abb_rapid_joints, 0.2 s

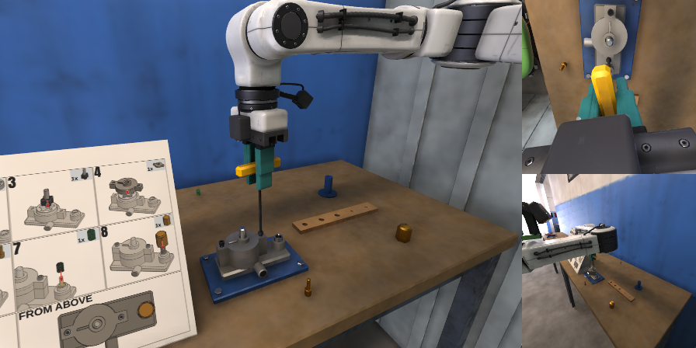R joints 21 96 -88 117 97 -89 -13, 754 239 188, 0 0 -100, 95 32 0, 20. Torso joints 411. Base. Camera 356 364 364, 88 -29 -37, -31 -95 -2
MoveAbsJ [21.4,96.5,-88.0,117.2,96.7,-88.7,-12.7], vmax, fine, tool0;
g_MoveTo 19.8;
Set_torso [410.8];
Set_base [0.0,0.0,0.0];

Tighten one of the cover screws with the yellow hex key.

MoveAbsJ [21.1,98.3,-89.1,116.6,98.0,-87.4,12.4], vmax, fine, tool0;
g_MoveTo 0.1;
Set_torso [407.0];
